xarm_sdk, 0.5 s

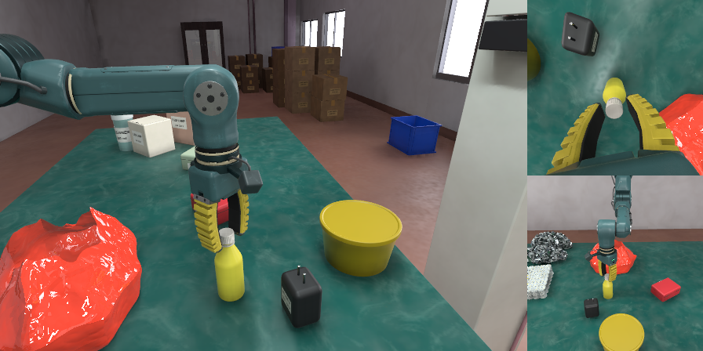R 296 -84 121, 0 0 -100, -74 -67 0, 40. Camera 290 -516 426, 15 90 -42, 98 -18 -3
arm.set_servo_cartesian([296.5, -84.5, 121.3, 179.8, -0.2, -47.8])
arm.set_gripper_position(366)

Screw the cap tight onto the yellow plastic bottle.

arm.set_servo_cartesian([297.6, -84.5, 129.4, 179.9, -0.2, -47.8])
arm.set_gripper_position(358)
